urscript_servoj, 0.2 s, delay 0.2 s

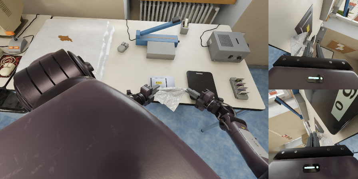R joints 54 3 -105 31 6 51 -16, 570 128 805, 5 96 -27, -26 -25 -93, 2. L joints 3 54 -76 101 64 -16 -30, 440 257 807, 96 2 -27, 26 25 93, 20. Torso joints 762. Camera 98 53 1456, 31 38 -87, 77 -64 0
servoj([0.9484, 0.0476, -1.8275, 0.5327, 0.0980, 0.8822, -0.2710]) # right
rq_move(251) # right
servoj([0.0443, 0.9374, -1.3208, 1.7556, 1.1138, -0.2819, -0.5258]) # left
rq_move(210) # left
set_torso([0.762])

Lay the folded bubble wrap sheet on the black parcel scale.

servoj([0.9485, 0.0492, -1.8271, 0.5348, 0.0987, 0.8820, -0.2712]) # right
rq_move(255) # right
servoj([-0.0928, 0.8511, -1.3322, 1.7710, 1.2816, -0.1590, -0.7010]) # left
rq_move(138) # left
